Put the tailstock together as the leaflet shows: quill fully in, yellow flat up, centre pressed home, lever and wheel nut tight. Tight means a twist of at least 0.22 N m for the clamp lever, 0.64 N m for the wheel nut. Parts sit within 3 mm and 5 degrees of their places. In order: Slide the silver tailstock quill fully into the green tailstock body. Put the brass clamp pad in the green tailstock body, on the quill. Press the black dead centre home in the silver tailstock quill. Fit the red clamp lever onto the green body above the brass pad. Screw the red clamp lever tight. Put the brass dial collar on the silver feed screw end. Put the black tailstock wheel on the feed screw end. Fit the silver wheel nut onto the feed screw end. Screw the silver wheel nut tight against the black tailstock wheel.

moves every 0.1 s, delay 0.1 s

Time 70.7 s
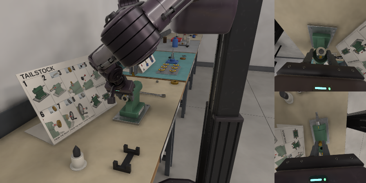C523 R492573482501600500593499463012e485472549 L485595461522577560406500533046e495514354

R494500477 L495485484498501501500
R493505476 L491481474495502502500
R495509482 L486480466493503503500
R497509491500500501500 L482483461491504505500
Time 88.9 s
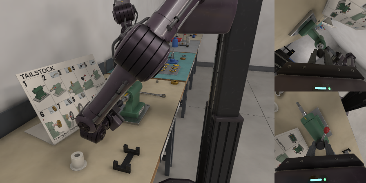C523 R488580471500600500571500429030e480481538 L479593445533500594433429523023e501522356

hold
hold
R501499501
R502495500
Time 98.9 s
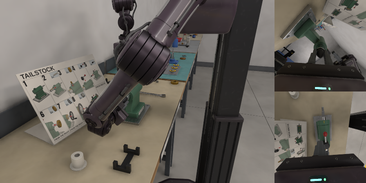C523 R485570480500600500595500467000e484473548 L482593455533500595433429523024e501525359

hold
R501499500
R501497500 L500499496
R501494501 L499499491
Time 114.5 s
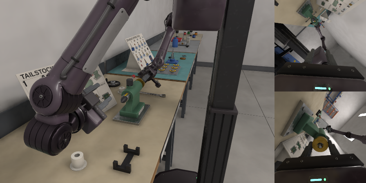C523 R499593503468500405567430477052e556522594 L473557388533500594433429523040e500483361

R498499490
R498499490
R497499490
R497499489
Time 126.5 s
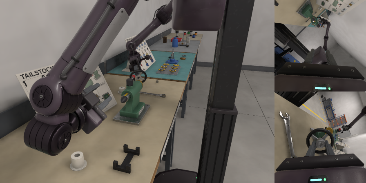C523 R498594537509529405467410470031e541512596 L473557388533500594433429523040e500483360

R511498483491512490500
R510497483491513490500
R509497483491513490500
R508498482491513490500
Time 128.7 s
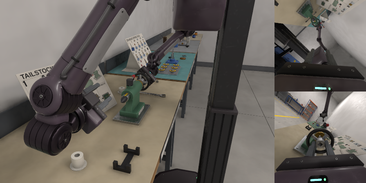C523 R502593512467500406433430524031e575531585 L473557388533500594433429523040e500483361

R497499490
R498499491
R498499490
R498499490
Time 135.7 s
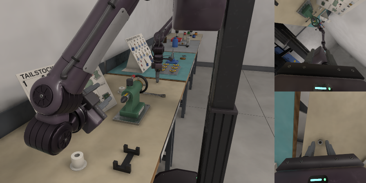C523 R532620594500600500501500400035e580494606 L473557388533500594433429523040e500484361

R500505500
R501502501
hold
hold
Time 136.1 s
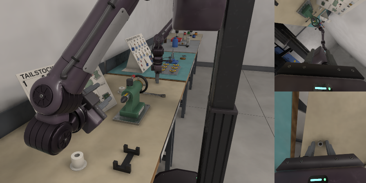C523 R531624594500600500501500400035e579497605 L473557388533500594433429523040e500484361

R501500500500500500465
hold
hold
hold
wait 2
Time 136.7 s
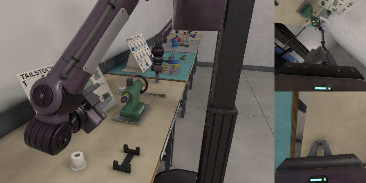C523 R532624594500600500501500400016e579497605 L473557388533500594433429523040e500484361

R501499500
R501497500
R501494500
R501487500
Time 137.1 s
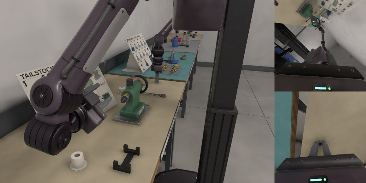C523 R532624594500600500501500400016e579496605 L473557388533500594433429523040e500484361

R501481501
R501482501
R501487500
R501493500
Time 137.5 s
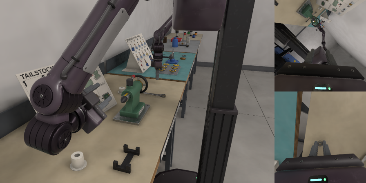C523 R532617594500600500501500400016e580491607 L473557388533500594433429523040e500484361

hold
hold
R501496498498500502500
R500492495495499503500
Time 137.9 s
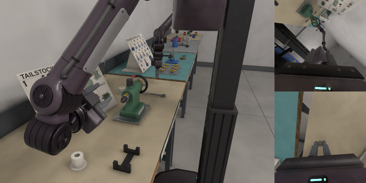C523 R531615594500600500501500400016e580489607 L473557388533500594433429523040e500484361

R496486489492498505500
R493482482488497507500
R491481475485496509500
R490483471484496510500
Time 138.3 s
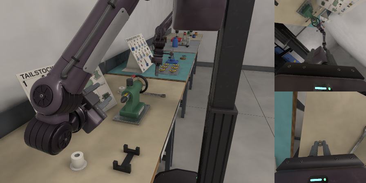C523 R529609589493599488504489401016e581482608 L473557388533500594433429523040e500484361

R489486468484496510500
R488489466484496510500
R487491465484496510500
R487492466484496510500
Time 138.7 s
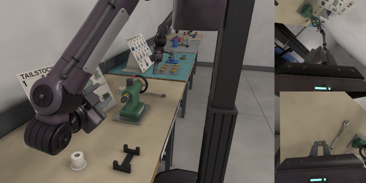C523 R524603575480591464514467407016e581478608 L473557388533500594433429523040e500484361

R489493468484496510500
R489492468484496510500
R489492467484496510500
R489493467485496510500
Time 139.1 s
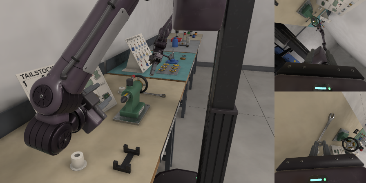C523 R518600560471576442526448419016e581483608 L473557388533500594433429523040e500484361

R489495466485496510500
R488495467484496510500
R488495467484496510500e494530494
R488495468484496509500
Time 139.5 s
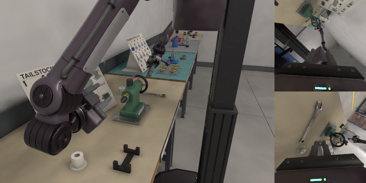C523 R514598547465558426538437432016e581494606 L473557388533500594433429523040e500484361

R489494467484496509500
R491494467485496510500
R491494467485496510500
R491494468485496509500
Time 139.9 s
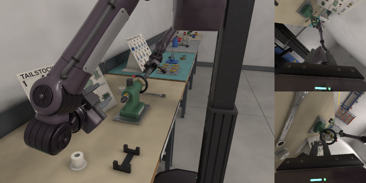C523 R508595532464533413551429452016e578507602 L473557388533500594433429523040e500484361

R492495470486497509500
R493497472487497508500
R494497478491498505500
R496498485495499502500
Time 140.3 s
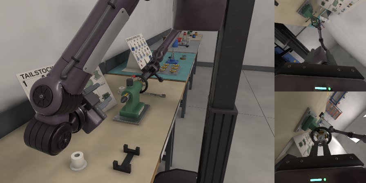C523 R503593517466505406565429473016e572521595 L473557388533500594433429523040e500484361

R499499492498499501500
R500500497500499503500
R501500499505500514500
R501500500510500528500
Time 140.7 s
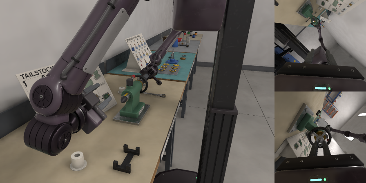C523 R502593512468500405568430477016e570524592 L473557388533500594433429523040e500483360

R502499501513500539500
R501499502515500546500
R501500501517501549500
R501500501517501550500
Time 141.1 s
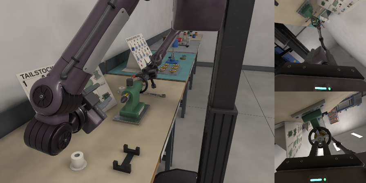C523 R502593512468500405593481469016e568523594 L473557388533500594433429523040e500484360

R502500501517500550500
R502500501517500550500
R501500501517500550500
R501500501517500550500e488496502
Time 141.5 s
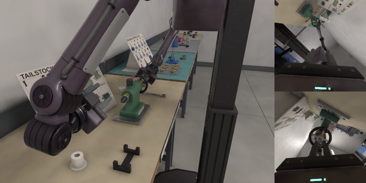C523 R502593512468500405582550472016e565521595 L473557388533500594433429523040e500484361

R501499501517501550500
R501499500517501550500
R502500500517500550500
R501500501517500550500
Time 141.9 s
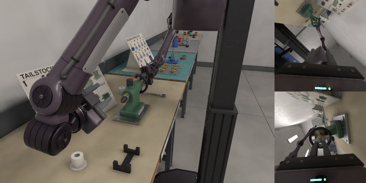C523 R502593512467500406513599496016e560519596 L473557388533500594433429523040e500483361

R501499501517500550500
R501499501517500550500
R501500500517500550500
R502500500516500550500
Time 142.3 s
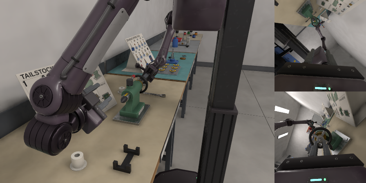C523 R502593512467500406441578521016e556518596 L473557388533500594433429523040e500483361

R502500501517500551500e485500497
R501500501517500549500
R500499500514500542500
R501499501511500534500
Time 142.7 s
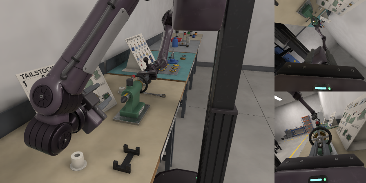C523 R502593512467500406406509533016e551518595 L473557388533500594433429523040e500483361

R502500501507500520500
R502500500
R501499500500500501500
hold
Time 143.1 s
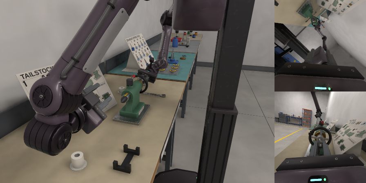C523 R502593512467500406409474532016e549518595 L473557388533500594433429523040e500483361

hold
hold
R501500499
R501500498
R500500496
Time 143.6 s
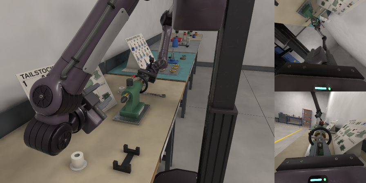C523 R502593512467500405409474532016e548518595 L473557388533500594433429523040e500483361

R499499494
R499499493
R499500492
R499500494
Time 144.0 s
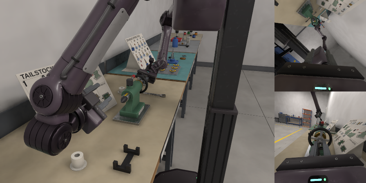C523 R501593509467500406409474532016e547519594 L473557388533500594433429523040e500483361

R500499496500499498500
R501499499496500486500
R501499500490500472500
R502498500486500461500
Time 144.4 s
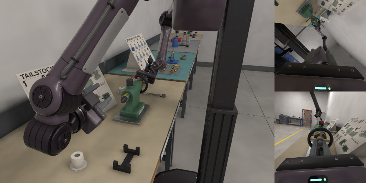C523 R500593507468500405407484532016e547519594 L472557388533500594433429523040e500483361

R501498501484500453500
R501498501483500450500
R501498501483501450500
R501499501483501450500
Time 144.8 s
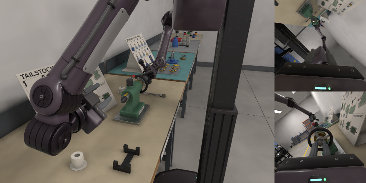C523 R500593507468500405415544529016e552519595 L473557388533500594433429523040e500483360

R500499501482501450500
R500499501483501449500
R500499501483501449500
R500500501483501450500
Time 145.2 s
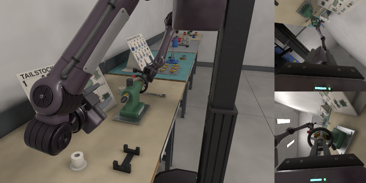C523 R500593507468500405482598506016e557520595 L473557388533500594433429523040e500483361

R500500501483500449500
R500500501483500449500
R501501501483501449500e507503498
R501501501483501449500
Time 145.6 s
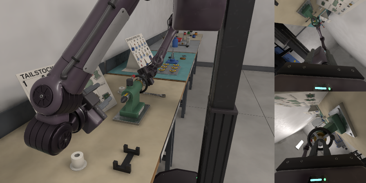C523 R500593507468500405548586484016e561522594 L473557388533500594433429523040e500484361

R501501501483500449500
R501501501483500449500
R501501501483500449500
R502501501483500449500
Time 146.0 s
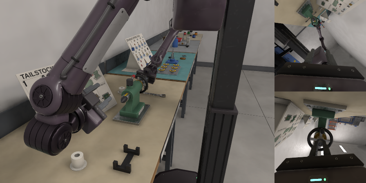C523 R500593507468500405592522469016e565523593 L473557388533500594433429523040e500484361

R502501501483500449500
R502501500483500449500
R502501500483500449500
R502500500483500449500
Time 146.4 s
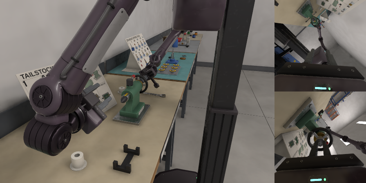C523 R500593507468500405572435475016e569526591 L473557388533500594433429523040e500483361

R503500500483500449500e505505495
R503500500483500449500
R503500500483500449500
R503499500483500450500
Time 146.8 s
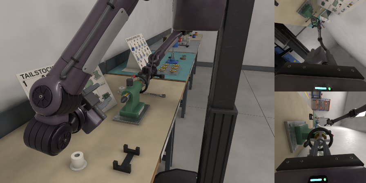C523 R500593507467500405513401495016e572529588 L472557388533500594433429523040e500483361

R503499500482500450500
R502499500482500449500
R502499500483500450500
R502498500485500457500e502506492
